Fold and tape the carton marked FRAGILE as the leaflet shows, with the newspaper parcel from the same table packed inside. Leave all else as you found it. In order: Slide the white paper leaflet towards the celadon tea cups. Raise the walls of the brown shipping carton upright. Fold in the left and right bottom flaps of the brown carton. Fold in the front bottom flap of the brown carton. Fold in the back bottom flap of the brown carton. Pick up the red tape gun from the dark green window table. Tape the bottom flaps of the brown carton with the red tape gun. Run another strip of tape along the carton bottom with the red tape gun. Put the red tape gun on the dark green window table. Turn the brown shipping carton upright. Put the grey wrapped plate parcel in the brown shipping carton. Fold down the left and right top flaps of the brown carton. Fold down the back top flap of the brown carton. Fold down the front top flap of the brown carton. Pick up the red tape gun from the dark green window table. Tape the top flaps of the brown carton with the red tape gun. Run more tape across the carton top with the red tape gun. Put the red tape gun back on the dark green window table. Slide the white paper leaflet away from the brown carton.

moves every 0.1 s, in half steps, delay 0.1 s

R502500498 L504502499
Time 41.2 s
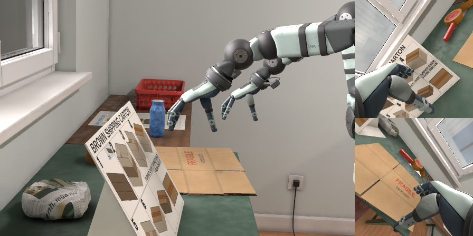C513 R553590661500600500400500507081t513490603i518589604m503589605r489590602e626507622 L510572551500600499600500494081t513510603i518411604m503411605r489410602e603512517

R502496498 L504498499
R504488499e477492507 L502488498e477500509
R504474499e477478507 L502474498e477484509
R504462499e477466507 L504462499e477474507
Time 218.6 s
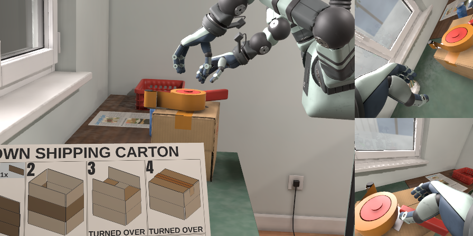C513 R523563663444571457438500579049t513509605i518571605m503571605r490571602e581485703 L510543588500600500592500461051t513492604i518429605m504429605r490429602e586511545

R496538498
R500524502
R502518502
R502518502
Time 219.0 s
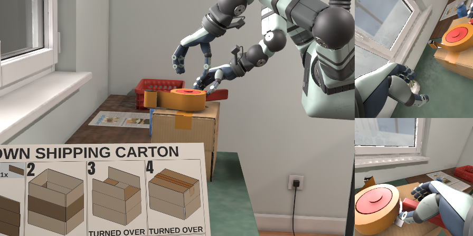C513 R522570662444571457438500579049t513509605i518571605m503571605r490571602e578488699 L510543588500600500592500461051t513492604i518429605m504429605r490429602e586511545

hold
hold
R504500502
Rt500503500i500496500m500497500r500497500
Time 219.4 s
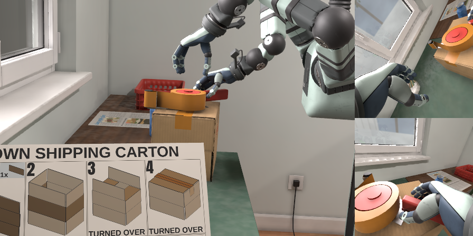C513 R522572662444571457438500579049t513509605i518571605m503571605r490571602e577489698 L510543588500600500592500461051t513492604i518429605m504429605r490429602e586511545

Rt500505499i500494500m500495500r500495500
Rt500504500r500495500
Rt500504500i500495500m500495500r500495500
Rt500504500i500495500m500496500r500495500
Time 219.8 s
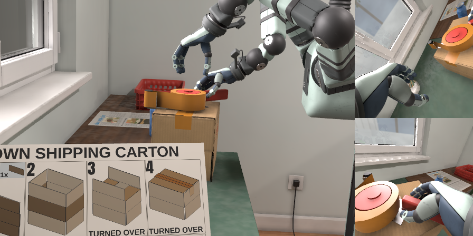C513 R522572662444571457438500579040t513513604i518565605m503566605r490566602e577489698 L510543588500600500592500461051t513492604i518429605m504429605r490429602e586511545

Ri500495500m500496500r500495500
Rt500504500i500496500m500496500r500495500
Rt499504500i500496500m500496500r500495500
Ri500496500m500496500r500495500
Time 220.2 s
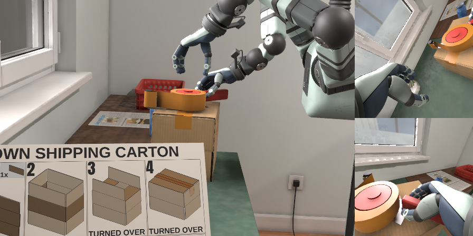C513 R522572662444571457438500579031t513517604i518560605m503561605r490560602e577489698 L510543588500600500592500461051t513492604i518429605m504429605r490429602e586511545

Rt500504500i500495500m500496500r500495500
Rt500504500i499500500m500496500r500495500
Rt500504500i500502500m500496500r500495500
Rt500504500i500502500m500496500r500499500
